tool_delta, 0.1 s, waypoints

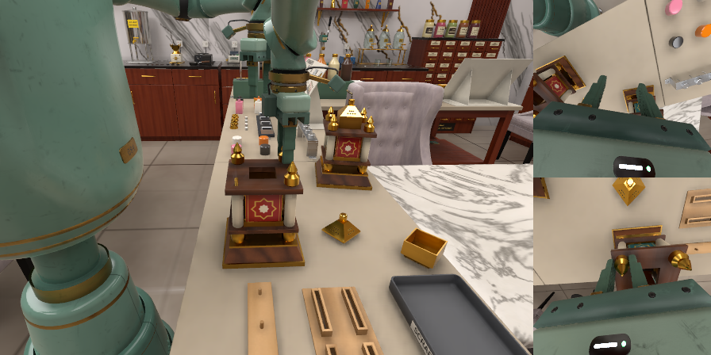R 40 212 531, 0 100 0, 21 0 -98, 25. L -13 135 770, 0 100 0, 52 0 86, 54. Base. Camera 386, 1 44 90, 100 -2 0

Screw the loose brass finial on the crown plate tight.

R500500500501500521497 L500499500500500498500 B500500500
